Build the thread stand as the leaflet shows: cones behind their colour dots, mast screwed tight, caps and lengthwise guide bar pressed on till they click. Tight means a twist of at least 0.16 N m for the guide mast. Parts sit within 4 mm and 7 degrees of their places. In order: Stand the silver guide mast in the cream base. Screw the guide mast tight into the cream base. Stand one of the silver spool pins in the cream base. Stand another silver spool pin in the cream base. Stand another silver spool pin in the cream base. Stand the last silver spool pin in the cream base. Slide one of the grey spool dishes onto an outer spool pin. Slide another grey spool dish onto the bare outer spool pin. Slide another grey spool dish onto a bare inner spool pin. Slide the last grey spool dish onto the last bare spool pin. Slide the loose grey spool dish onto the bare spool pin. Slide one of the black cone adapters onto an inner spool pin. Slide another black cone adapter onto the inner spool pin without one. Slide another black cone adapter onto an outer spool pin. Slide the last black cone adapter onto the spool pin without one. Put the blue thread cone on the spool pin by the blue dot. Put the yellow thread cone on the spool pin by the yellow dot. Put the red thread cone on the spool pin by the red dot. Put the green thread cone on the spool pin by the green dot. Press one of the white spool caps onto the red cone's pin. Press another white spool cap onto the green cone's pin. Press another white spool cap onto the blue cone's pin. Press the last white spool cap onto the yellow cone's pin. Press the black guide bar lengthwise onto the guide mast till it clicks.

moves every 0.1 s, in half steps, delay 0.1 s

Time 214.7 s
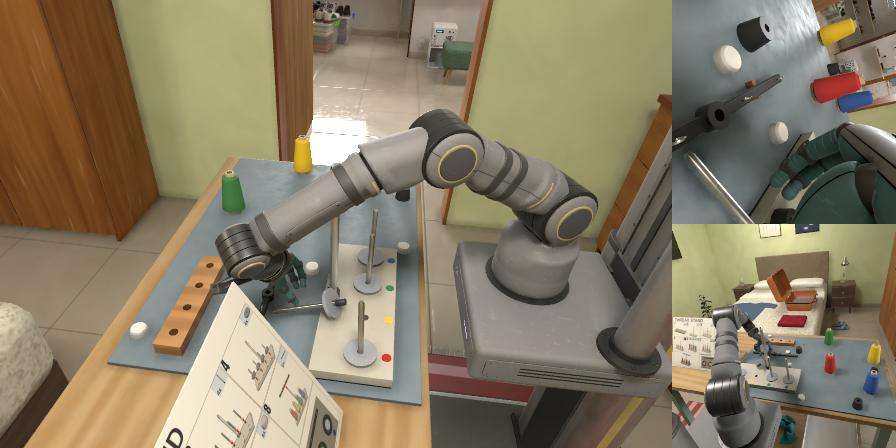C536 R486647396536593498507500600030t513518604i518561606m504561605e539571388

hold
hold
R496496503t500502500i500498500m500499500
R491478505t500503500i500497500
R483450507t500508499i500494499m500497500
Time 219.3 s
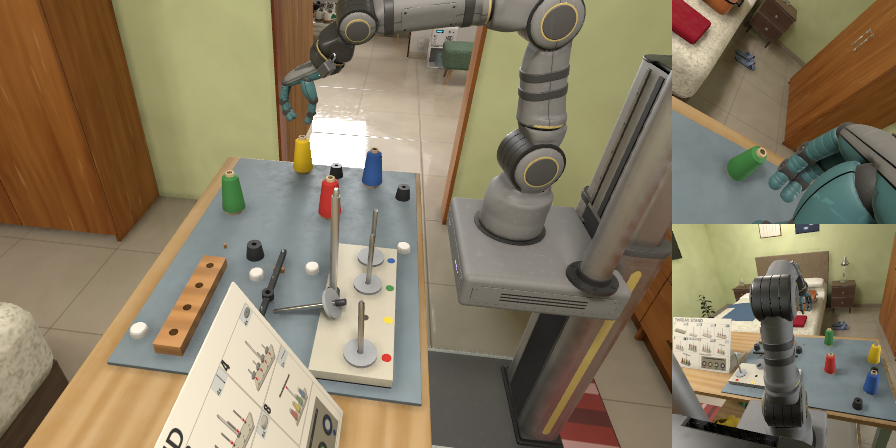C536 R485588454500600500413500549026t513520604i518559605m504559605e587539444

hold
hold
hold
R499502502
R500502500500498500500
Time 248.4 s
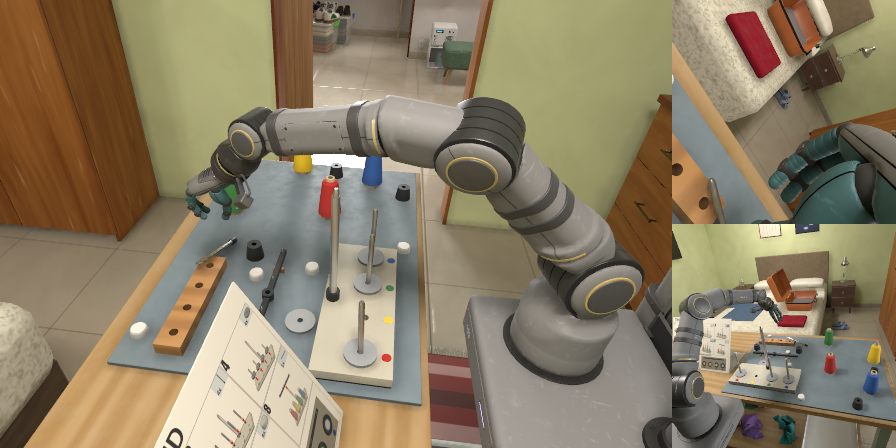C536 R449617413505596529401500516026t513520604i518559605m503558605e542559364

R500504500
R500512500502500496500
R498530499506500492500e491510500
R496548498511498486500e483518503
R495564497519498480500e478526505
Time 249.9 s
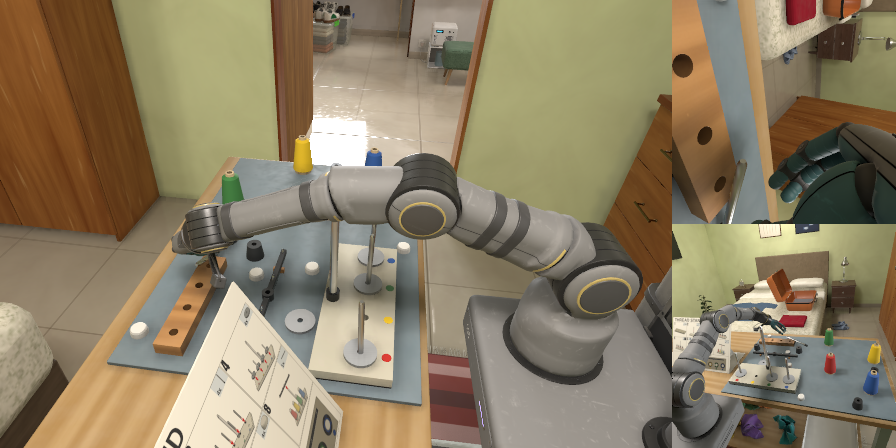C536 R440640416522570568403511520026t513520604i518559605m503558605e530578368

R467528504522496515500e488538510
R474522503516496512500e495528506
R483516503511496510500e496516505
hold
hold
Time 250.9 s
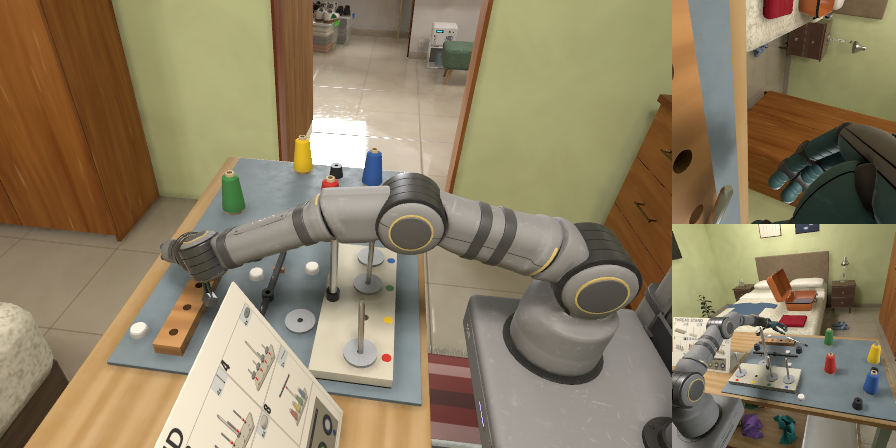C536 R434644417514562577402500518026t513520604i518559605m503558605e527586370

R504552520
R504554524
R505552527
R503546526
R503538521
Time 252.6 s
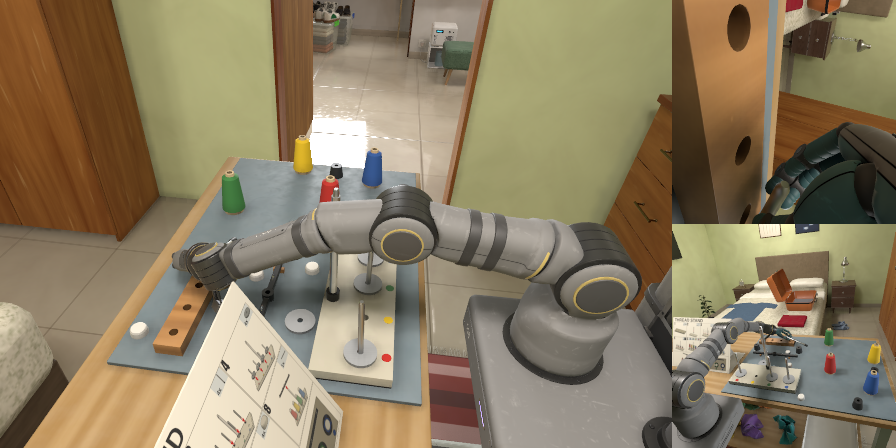C536 R435654423514562577402500518014t513526604i518552605m503552605e526593373

Rt499504500i500495500m500495500
Rt500504500i500494500m500495500
Ri500496500m500495500
Rt501503499i499497499m500499499
Rt501508497i499495497
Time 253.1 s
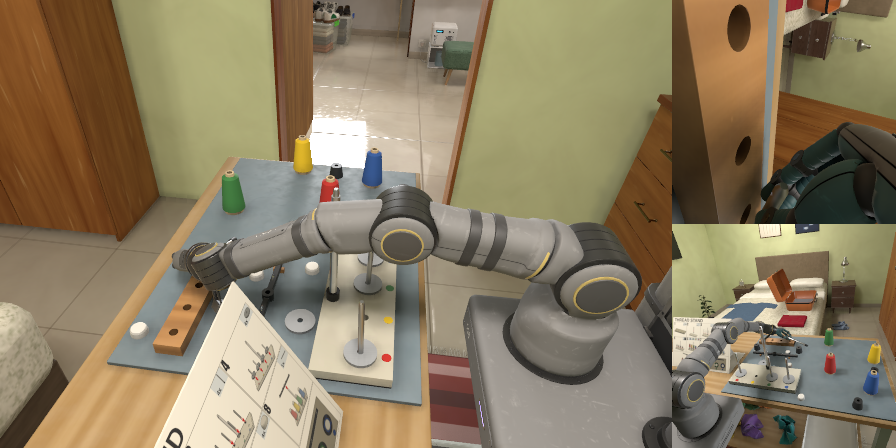C536 R435654423514562577402500518005t513529605i518547606m503545606e526593373

Rt501512496i499493497m500499498
hold
Rm500497499
Ri499492497
Rm501496499
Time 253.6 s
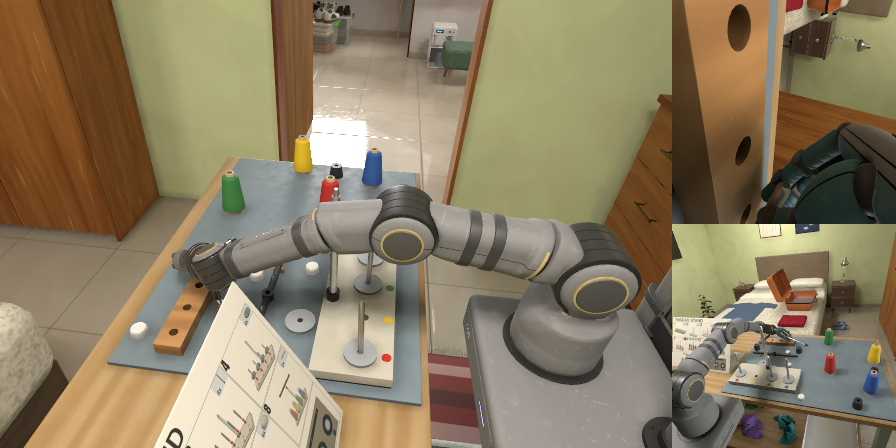C536 R435654423514562577402500518002t513531604i518546606m503546605e526593373

hold
hold
hold
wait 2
R499508502
R501502503
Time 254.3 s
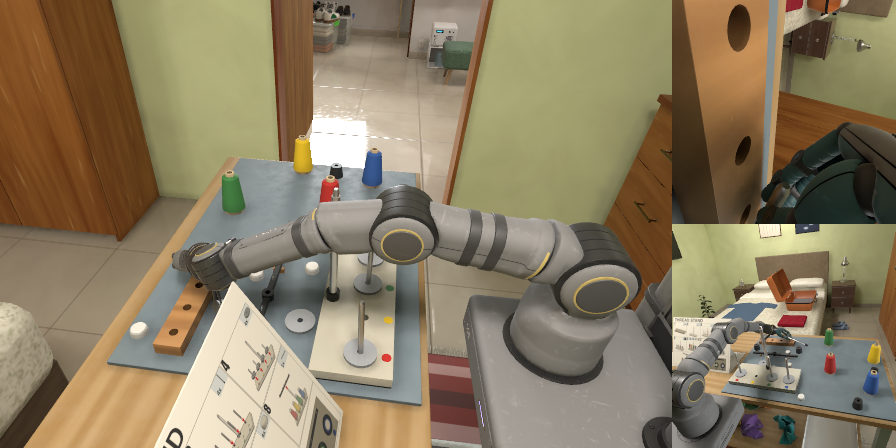C536 R435654423514562577402500518002t513531604i518546606m504545605e526593373

R502492505
R505484509497500501500
R506474514
R506466519495500502500
R510460525493500501500
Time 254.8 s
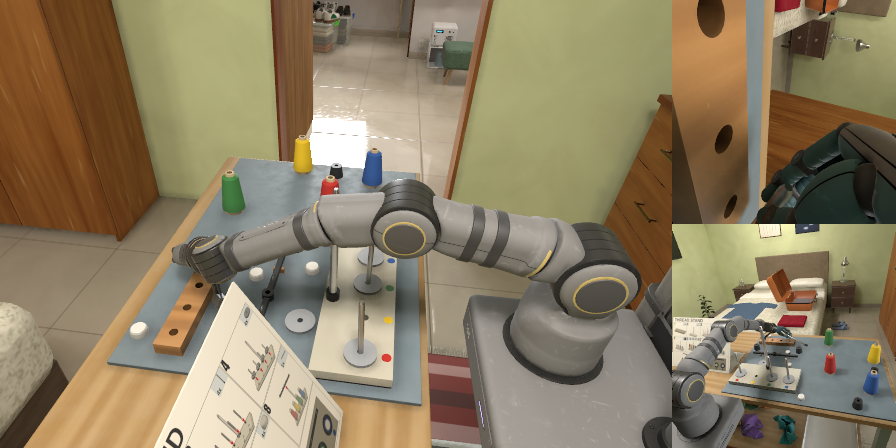C536 R436651425513562577402500517002t513531604i518546605m504545605e527590373

R510458529488500501500
R513458533486500502500
R512460535483500503500
R515454529476500504500
R516444521468500507500
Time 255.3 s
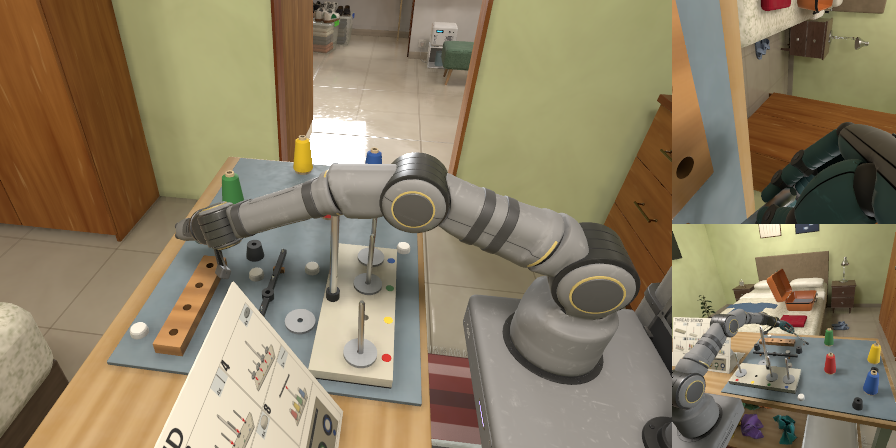C536 R438641430513568572402500517002t513531604i518546605m504545606e530582378

R519434507461500508500
R523430493454500509500
R529432481451500509500
R535438470449500509500
R536446462447500508500
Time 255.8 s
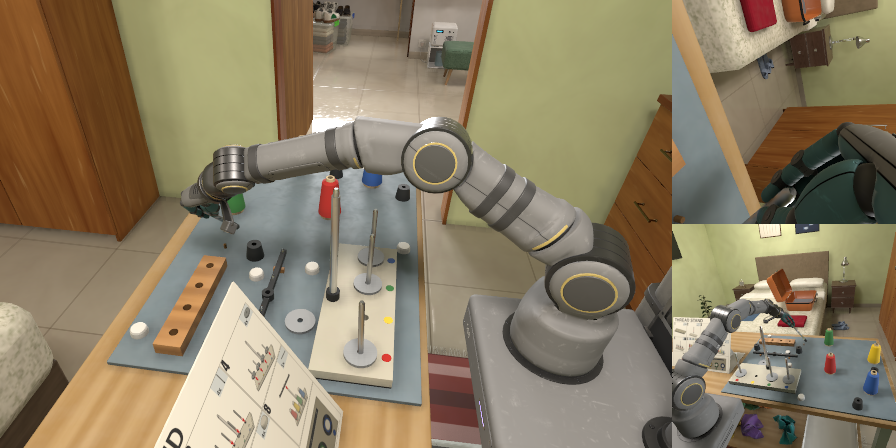C536 R441628430509585552402500518002t513531604i518546605m504545606e538571386

R536454458447500508500
R535464459446500510500
R532474462446500510500
R527486468451500509500
R519494476456500508500
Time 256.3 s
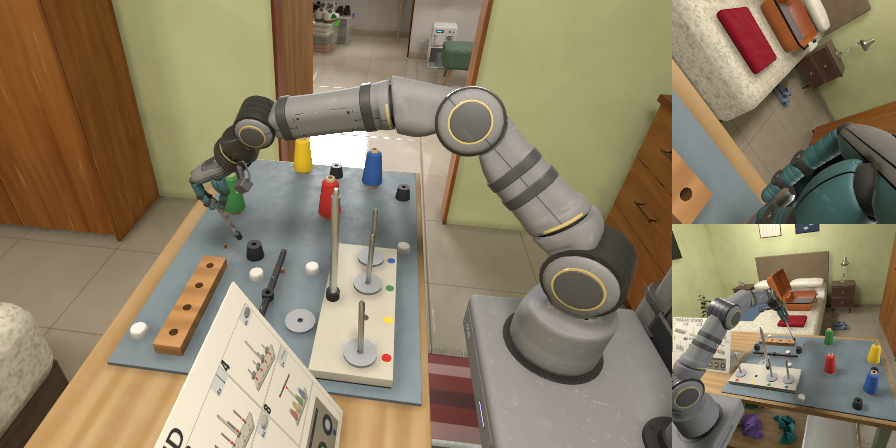C536 R448617422503598520402500518002t513531604i518546605m504545606e548562393

R512502484469500505500
hold
hold
hold
hold
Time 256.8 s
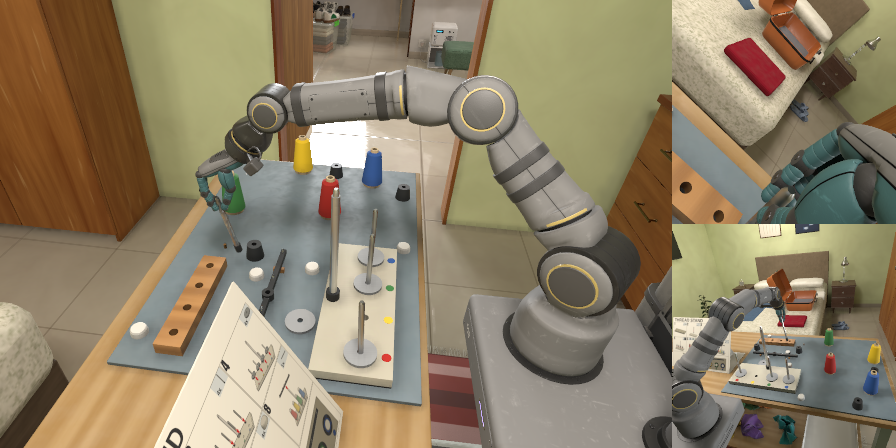C536 R450615418500600500402500518002t513531604i518546605m504545606e552561397

R500492500500496500500
R500472500499494502500
R504440497496490503500
R507416490496486503500e512494503
R518396471496482505500
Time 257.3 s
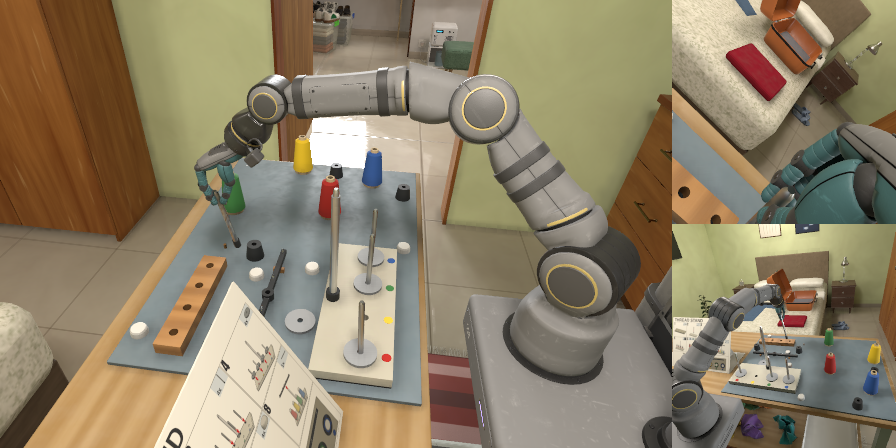C536 R450610418499600499401499515002t513531604i518546605m504545606e553561397

R532390444494480504500
R549406408494478504500
R563434379494476504500
R578466362494476504500
R590490361492476503500
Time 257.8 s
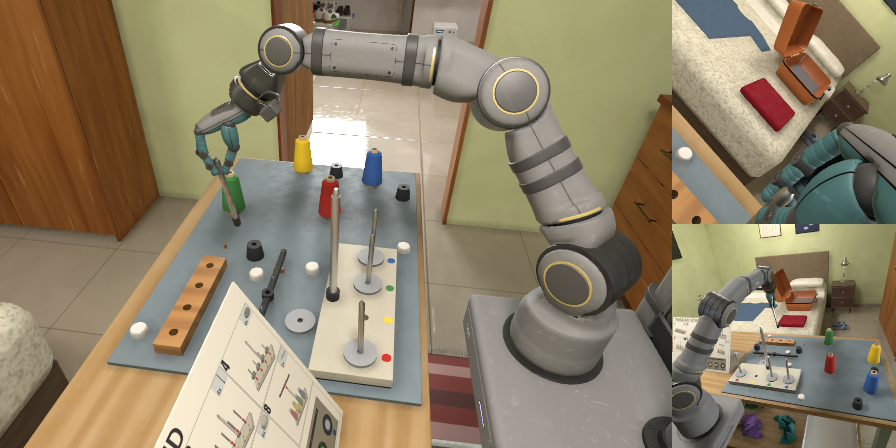C536 R457589406496600495400496502002t513531604i518546605m504545606e561553394

R598506385492478503500
R602514414493480501500
R607520441494482499500e573456364
R611524469493482496500e540472322
R614526495494482499500e518492317
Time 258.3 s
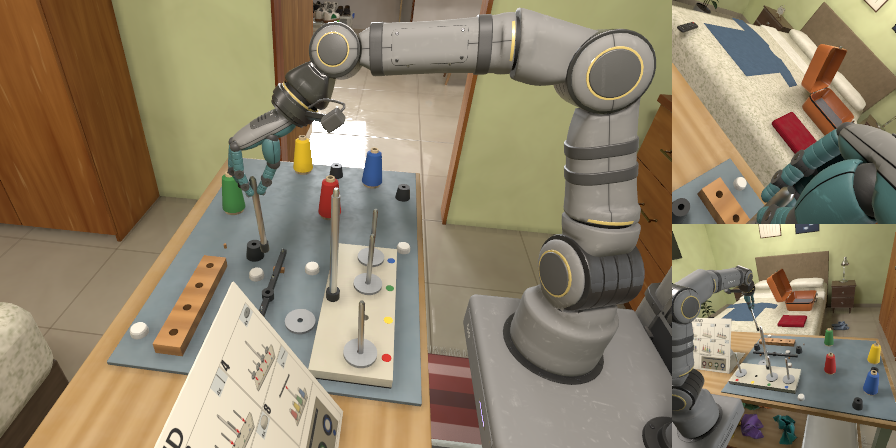C536 R476585384494599491401493487002t513531604i518546605m504545606e580540378

R619522520492482503500e510506351
R634516541491480505500e513512400
R643530554490478506500e516508443
R637564558491476505500e513502482
R616600550490476502500e506496519
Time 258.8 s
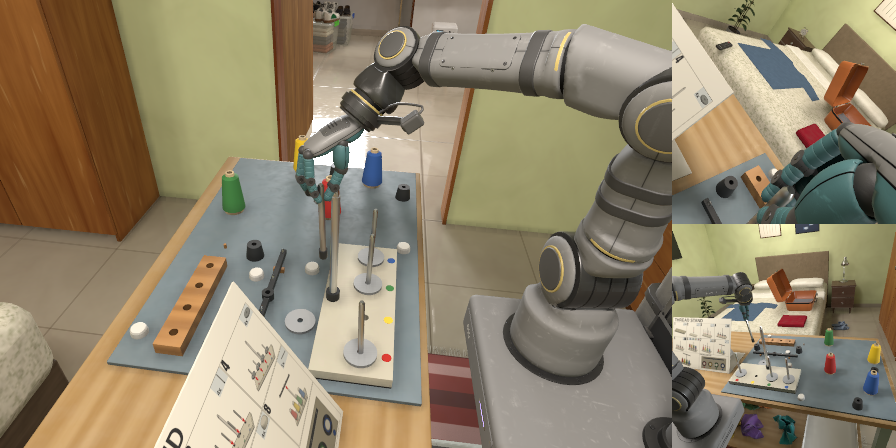C536 R500588387496599486403492475002t513531604i518546605m504545606e584540350

R582634538490476502500
R551650523491476500500
R527646513493478501500
R512628503496482500500
R504602502496488498500
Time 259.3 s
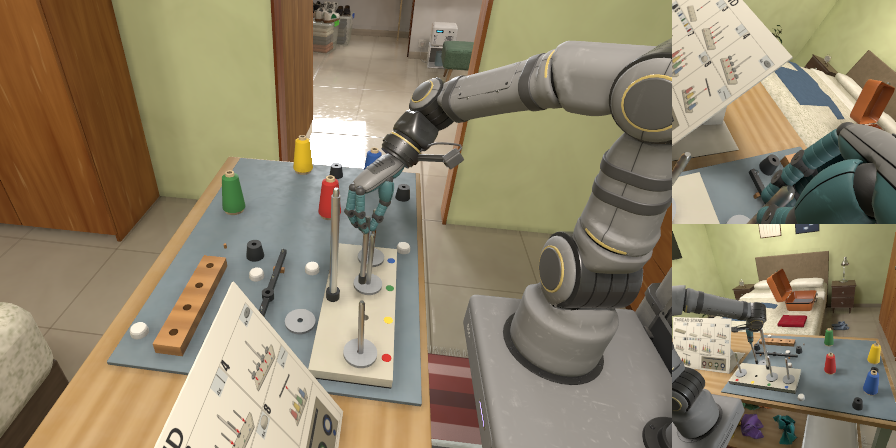C536 R516610394496598479409488460002t513531604i518546605m504545606e585539360

R500576500498492499500
R500548500
hold
R500518500
Ri500494498m500496498
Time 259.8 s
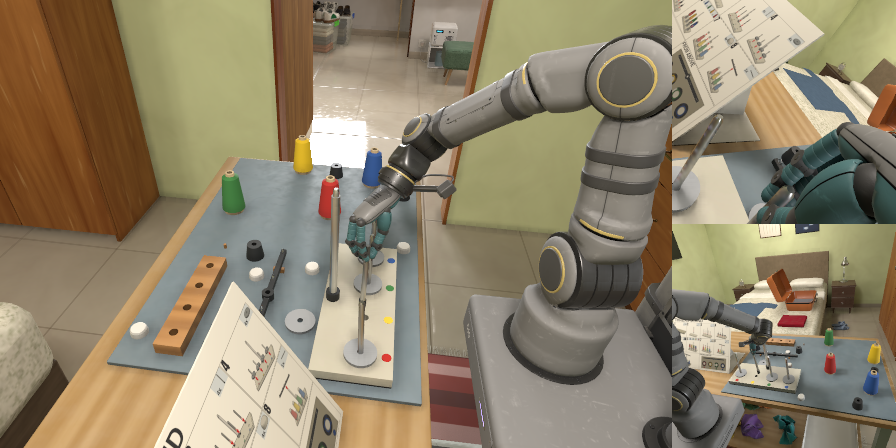C536 R517623394498597477411488455002t513531604i518546605m504545606e584539372

hold
hold
R500514496
R502518492
R504520487
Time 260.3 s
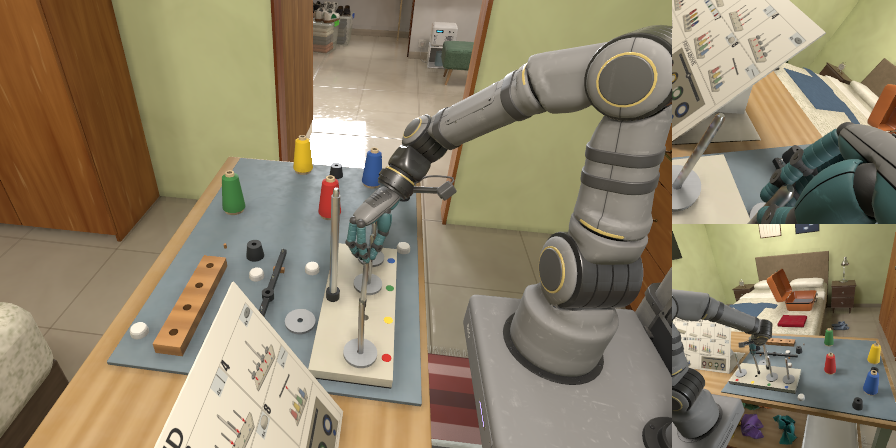C536 R517623394498597477411488455002t513531604i519546606m504545605e584539372

R505522485
R504522487
R503522488
R502522492
R500522496
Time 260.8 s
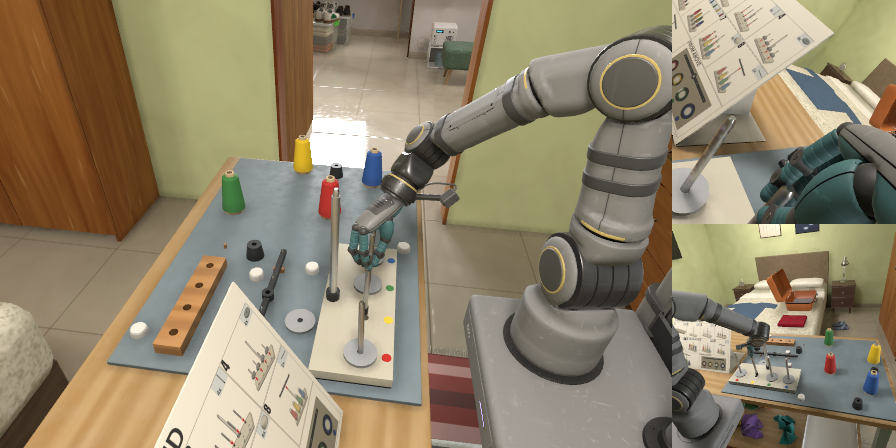C536 R518625391498597477411488455002t513531604i519546606m504545605e584539370

R499522497
R498522499
R500522500
R499520502
hold
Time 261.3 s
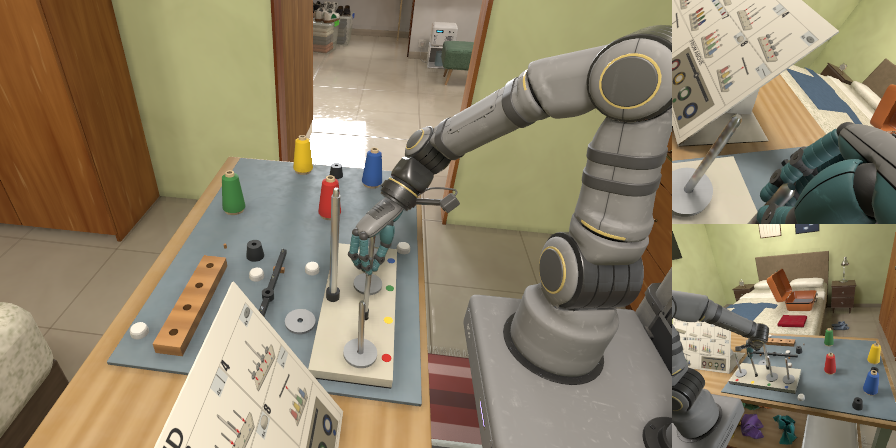C536 R518626390498597477412488455001t513532604i519546606m504545605e584539371

hold
hold
R499510502
R498502504
R495496511
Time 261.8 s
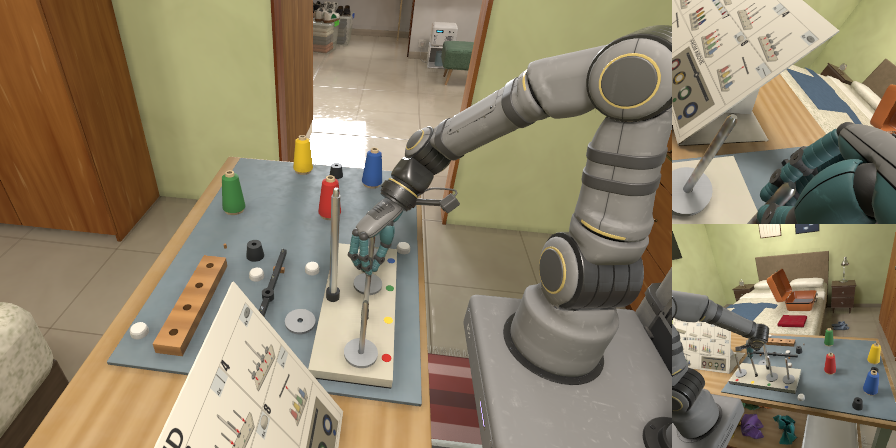C536 R518626390498597477412488455001t513532604i519546606m504545605e584539371

R490492520
R490494520
hold
hold
hold
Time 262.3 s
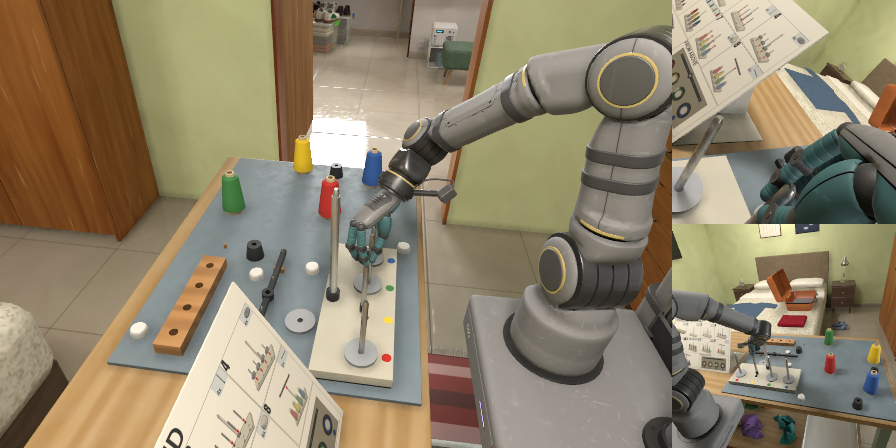C536 R517624393498597477411488455001t513532604i519546606m504545606e584539371

Rt500508497m500495497
hold
hold
hold
R498512499
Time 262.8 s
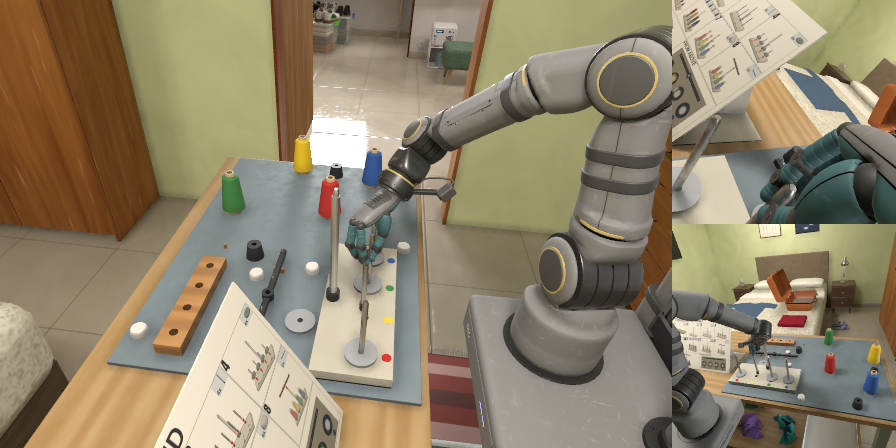C536 R517623393498597477411488455001t513532604i519546606m503545605e584539371

hold
hold
R500516496
R503520490
R503524486
R504526487
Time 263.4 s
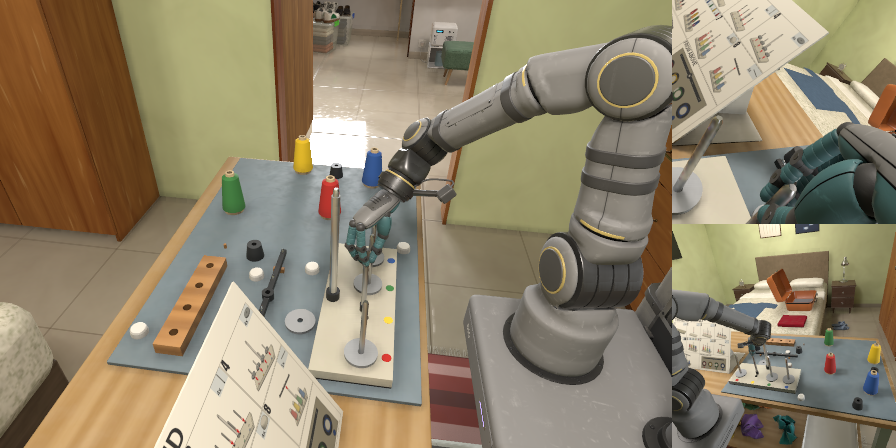C536 R517624392498597477411488455001t513532604i519546606m503545605e584539371

R503524490
R500524496
R498524499
R498524499
R500520500
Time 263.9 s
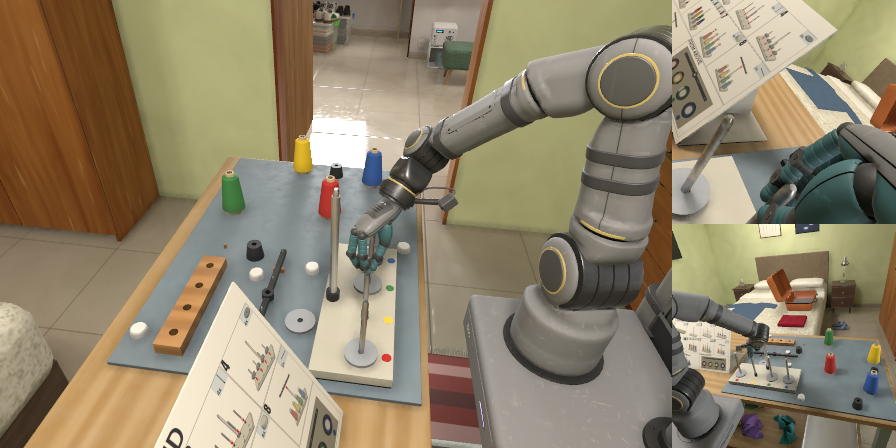C536 R518626390498597477411488455001t513532604i519546606m503545605e584539371

Rt500507498i498493497
hold
hold
R499520502
R499526502
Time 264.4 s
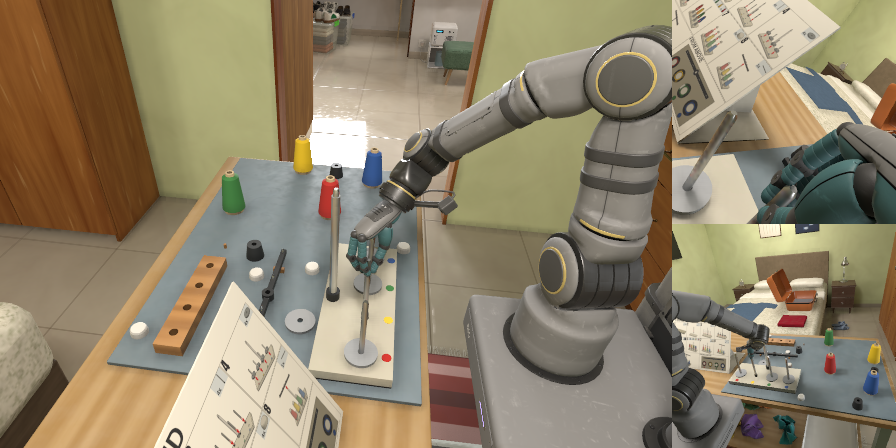C536 R518628390498597477411488455001t513531604i518545605m503545605e584539372

R499532502
R498534499t500506498i500495498m501497498
R498530499t500502499i500498499m500499499
Rt500499500i500501500m500501500
R499518502t500498500i499501500m500501500
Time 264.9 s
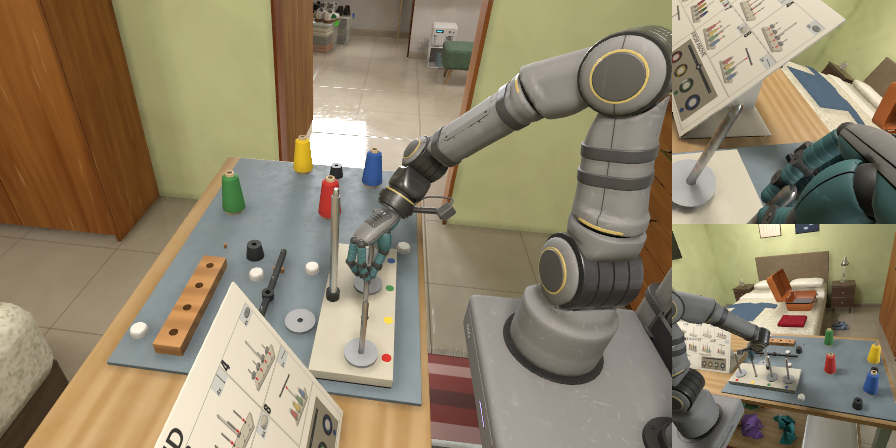C536 R518631390498597477411488455002t513531604i518545605m503545605e584540375

Rt500498500i500502500m500502500
Rt500497500i500502500m500503500
Rt500494500i500507500m500508500
Rt500492500i500509500m500510500
Rt500495500
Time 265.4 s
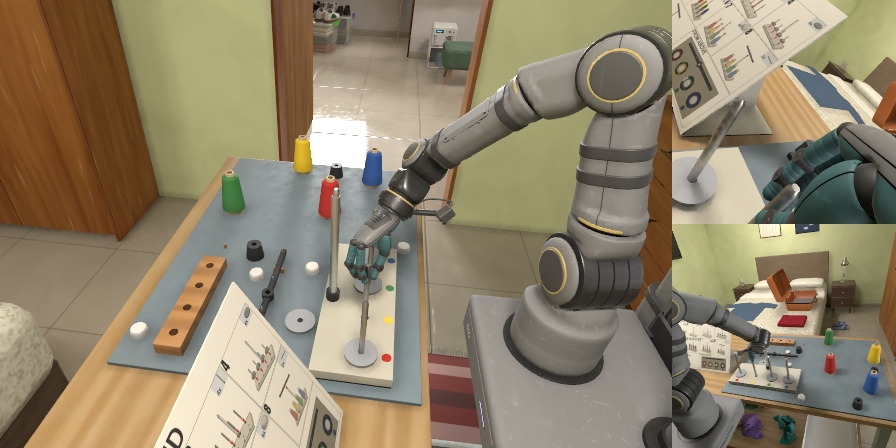C536 R518632390498597477411488455009t512527604i518549605m503549605e584540376

hold
R500506500
R500494500
R498480499
R497468501
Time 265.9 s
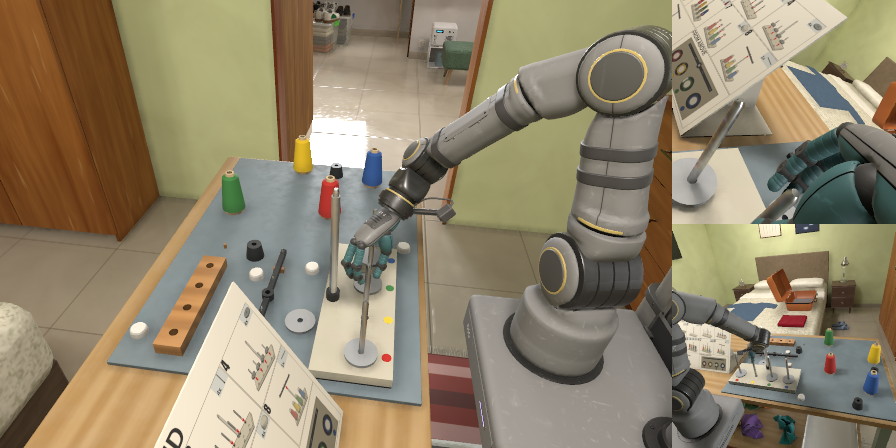C536 R518631390498597477411488455022t512522604i518556605m503557605e584540375

R498464499t500495500i500505500m501505500
R500468500t500489500i500511500m501510500
R499480502t500484500i500516500m500515500
R499492502t500482500i500518500m500517500
Rt500485500i500515500m500515500
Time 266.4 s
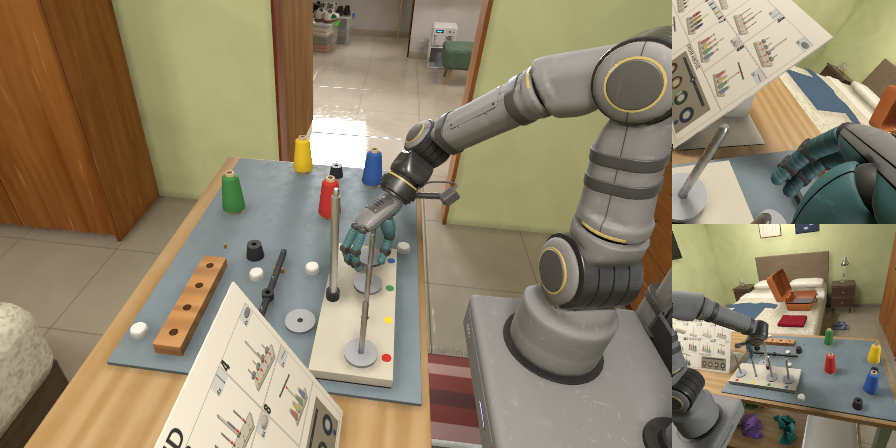C536 R518623390498597478411488455040t512513604i518566605m504566605e584539368

Ri500509500
hold
hold
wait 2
Rt501498501i499502500m500491499
Rt500495500i497505499m500473490
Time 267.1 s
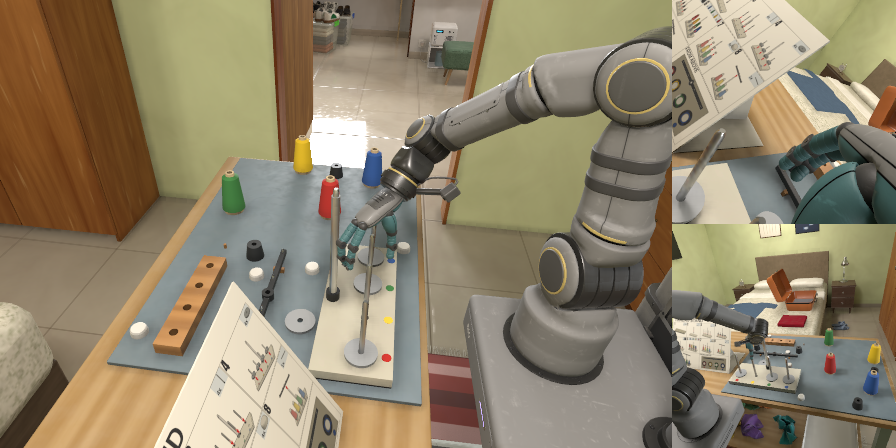C536 R518622390498597477411488455070t512498604i518581606m504581605e584539367

Rt500493499i495507498m501459471
Rt500494499i496506499m501467464
Rt500495499m502482468
hold
Rm500498492
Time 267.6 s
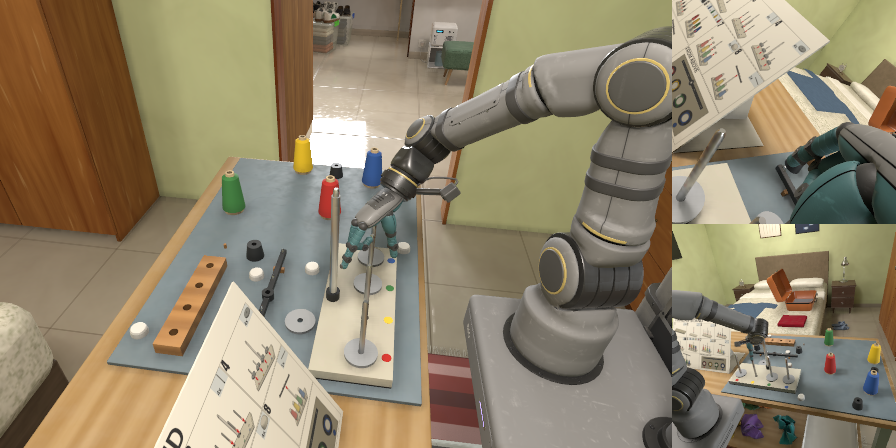C536 R518622390498597477411488455061t513490603i513589604m505538567e584539367

hold
R499506502498498499500t500504501i499492501m500500499
R497490501t500505501
R496468500495496496500t500504501
R489442495495492493500t500504501i500498501
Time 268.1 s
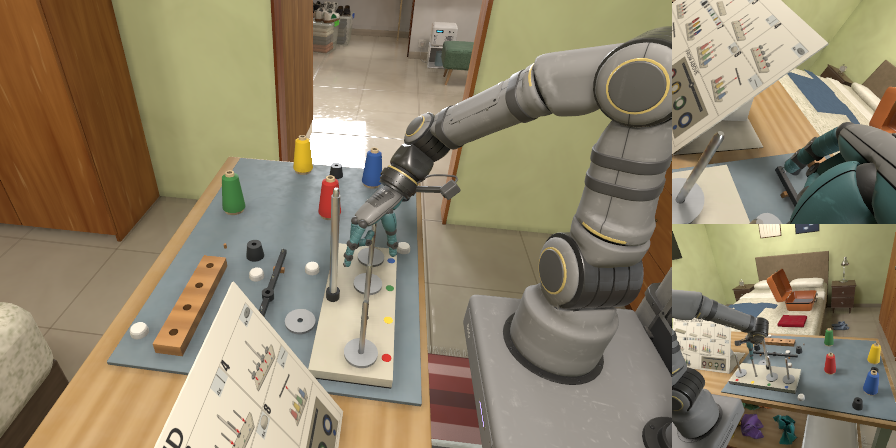C536 R518620390498597477412488455053t513493604i512582605m505537562e584539367

R475426488491490491500t500507501i500494501m500500499
R447420472487488489500t500504500i500499500m499500500
R415432461485486486500t500503501i500496501m500500499
R382458465483484485500t500499500i500503500m500500501e471520619
R365486490483484485500
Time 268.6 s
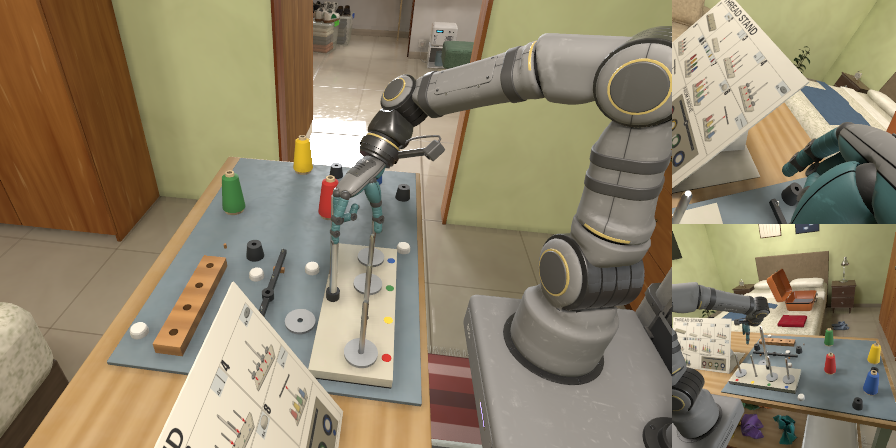C536 R509604386508595470415491449047t513498605i512578606m505537562e584539367

R364510536485484486500t500500499
R380546568485486486500
R408596575486488484500
R437640561486488484500
R464668538488486483500
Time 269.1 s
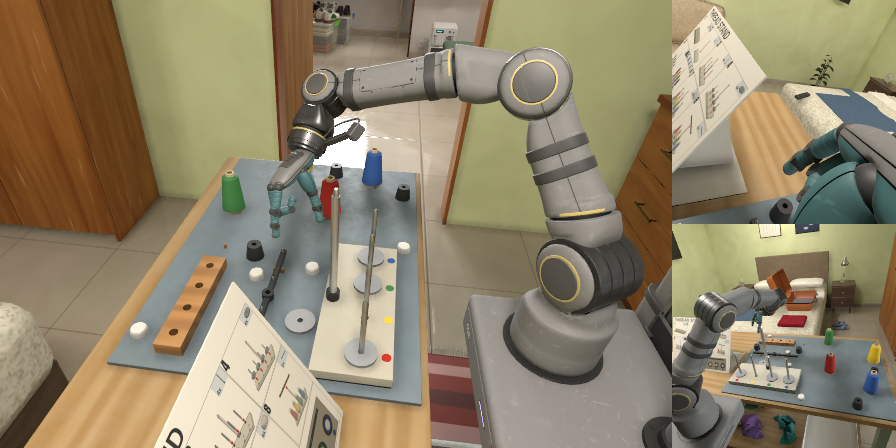C536 R487608393522590462420494440048t513498604i512580606m505537563e569552399

R481678520488486483500
R492680507488486483500
R496668503490488484500m500500499
R498648499491488487500
R498624499495490488500
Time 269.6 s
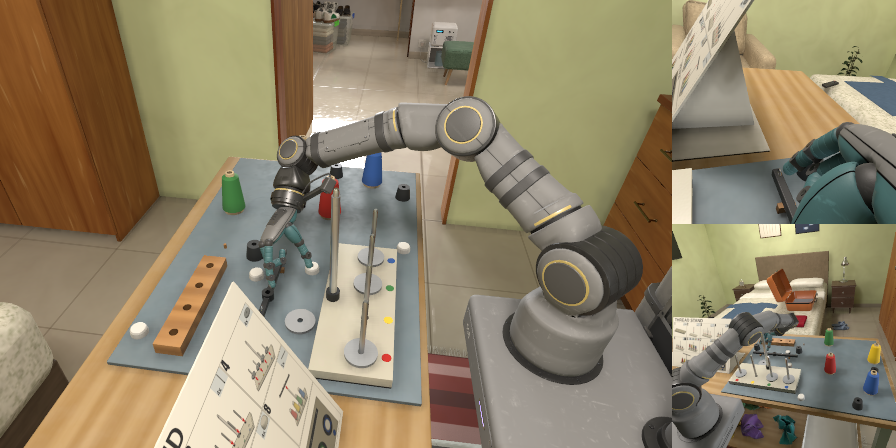C536 R483639396536583457425497433048t513498604i512580606m505537563e554574410

R500596500495492491500
R500570500
R500546500
hold
hold
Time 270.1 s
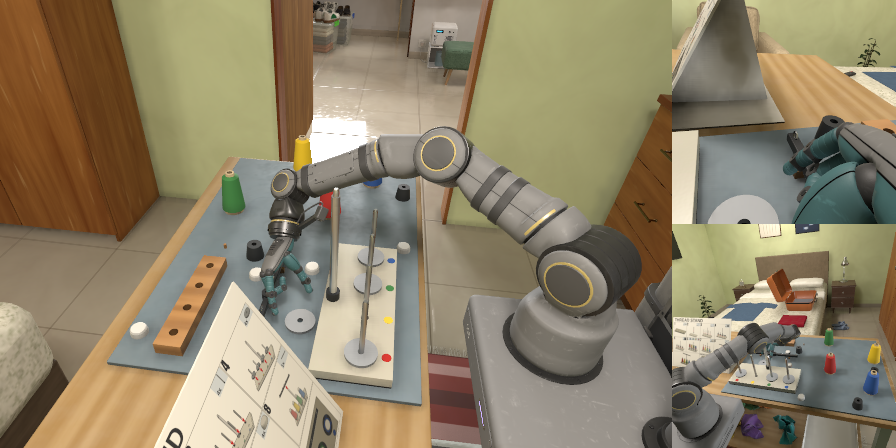C536 R484653396542580456428499430048t513498604i512580606m505537562e547587411

hold
hold
R505520494
R513532486
R519546480
R521554479t500503500i500499499
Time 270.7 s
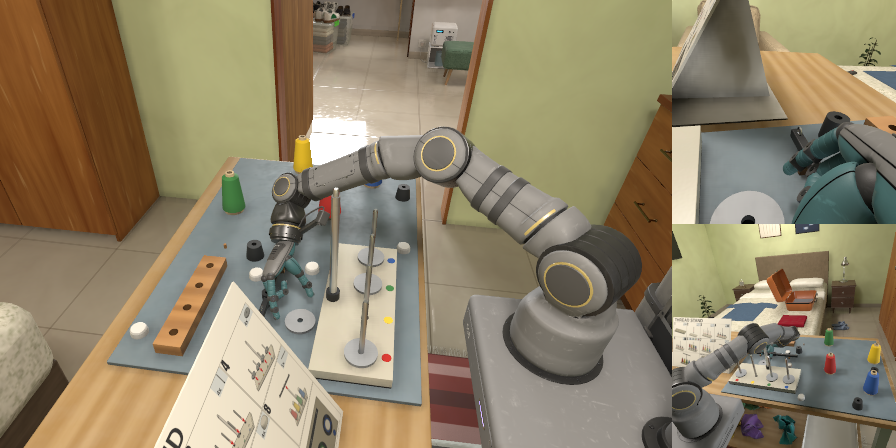C536 R485655395541580456428499430048t513498604i512580606m505537562e548587411

R517552484t500505500i500497499
R512546490t500505500i500497500
R504536495t500505500i500495500
Rt500505500i500494500
Rt500505500
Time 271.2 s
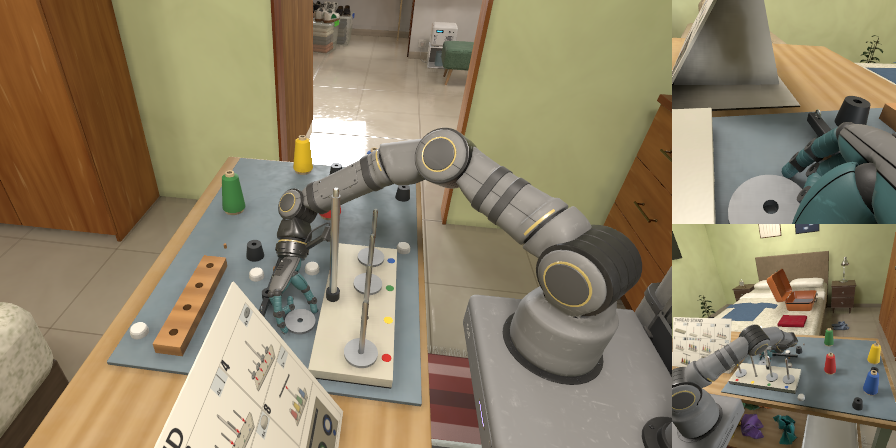C536 R487662393541580456428499430040t513503604i512576605m505537562e548588412

Ri500495500
Ri500494500
Rt498500500i500498500
Rt499504500i501495500
Rt499509500i501492500m500500498
